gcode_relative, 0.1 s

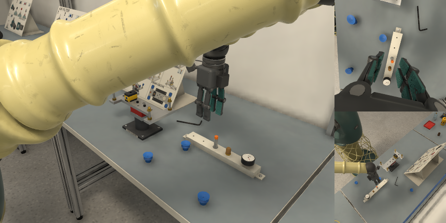R 665 -377 156, 0 1 -100, 94 -35 0, 42. Camera -61 -647 576, 76 44 -48, 50 -87 -1

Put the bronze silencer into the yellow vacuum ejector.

G91 G1 X-1.2 Y-17.6 Z-9.5 A0.0 B0.0 C4.8 S42.4
